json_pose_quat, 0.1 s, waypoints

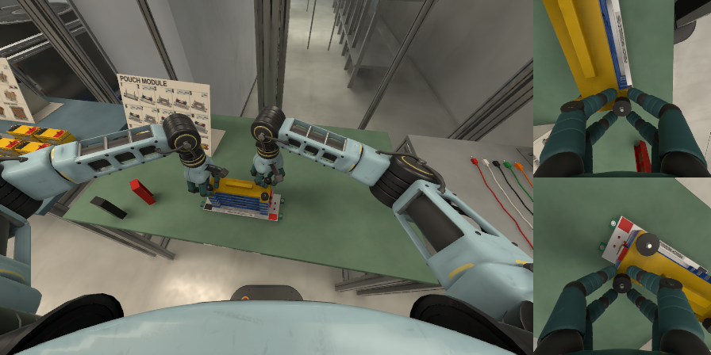R 463 -3 138, 0 0 -100, -35 94 0, 11, tips 19 -14 131, 19 13 131, -19 14 131, -19 -14 131. L 432 187 139, 0 0 -100, -93 36 0, 12, tips 19 14 131, 19 -14 131, -19 -14 131, -19 14 131. Base. Head 0 54. Camera 127 1 623, 58 0 -82, 0 -100 0
{"right": {"position": [0.463, -0.003, 0.138], "rotation": [0.001, -0.177, 0.984, 0.000], "gripper": 0.011, "thumb": [0.019, -0.014, 0.131], "index": [0.019, 0.013, 0.131], "middle": [-0.019, 0.014, 0.131], "ring": [-0.019, -0.014, 0.131]}, "left": {"position": [0.432, 0.187, 0.139], "rotation": [0.000, -0.567, 0.824, -0.001], "gripper": 0.012, "thumb": [0.019, 0.014, 0.131], "index": [0.019, -0.014, 0.131], "middle": [-0.019, -0.014, 0.131], "ring": [-0.019, 0.014, 0.131]}, "base": [0.000, 0.000, 0.000], "head": [0.002, 0.950]}

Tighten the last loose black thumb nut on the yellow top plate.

{"right": {"rotation": [-0.001, -0.582, 0.813, 0.000], "gripper": 0.012, "index": [0.019, 0.014, 0.131]}, "left": {"position": [0.432, 0.187, 0.138], "rotation": [0.000, -0.868, 0.497, -0.001], "gripper": 0.011, "index": [0.019, -0.015, 0.131]}, "head": [0.013, 0.947]}
